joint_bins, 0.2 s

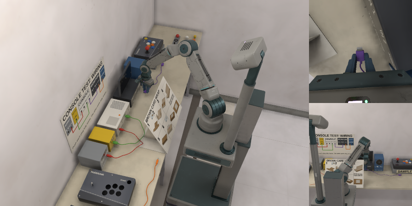R joints 43 47 31 96 -32 46 -68, 569 -204 75, 0 0 -100, 95 -32 0, 20. Torso joints 595. Base. Camera 28 1195 1505, 22 -66 -72, -94 -33 1

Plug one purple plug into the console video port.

117 123 123 132 135 126 157 0 128 128 128 128
